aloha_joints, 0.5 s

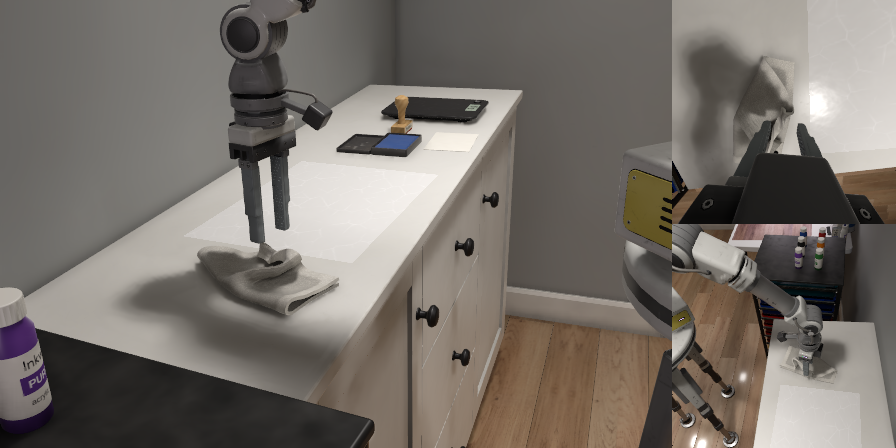R joints -33 58 12 80 -15 43 19, 458 374 859, 0 0 -100, 52 -85 0, 38. Torso joints 354. Camera -356 617 1207, 86 -35 -38, -40 -92 -4
[-0.574, 1.019, 0.209, 1.402, -0.258, 0.744, 0.329, 0.47, 0.354]

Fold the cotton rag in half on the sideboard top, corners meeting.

[-0.579, 1.090, 0.197, 1.366, -0.265, 0.708, 0.327, 0.29, 0.354]
